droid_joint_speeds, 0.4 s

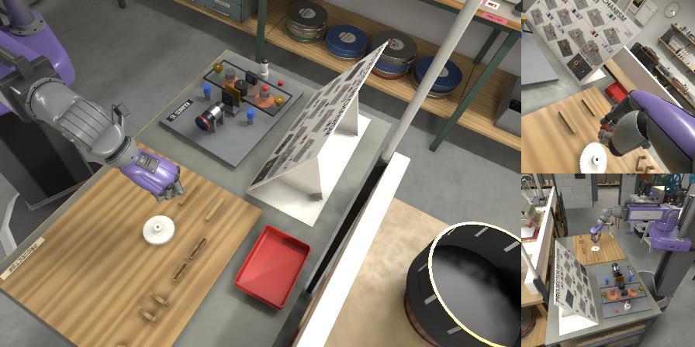R joints -18 93 14 17 -59 -27, 594 237 125, 0 0 -100, 75 66 0, 6, tips 16 39 121, 23 60 122, 6 59 122, -8 28 68, -16 30 59. Torso joints 662. Base. Camera 1033 111 842, -42 37 -83, 59 80 6

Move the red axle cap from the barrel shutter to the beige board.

[0.42, -0.09, -0.004, 0.24, -0.05, -0.46, 0.94, -0.004, -0.018, 0.007, 0.002, 0.011, 0.003, -0.002, 0.008, 0.003, -0.002, 0.002, 0.000, -0.001, 0.002, 0.006, 0.000, 0.000, 0.000, 0.000]
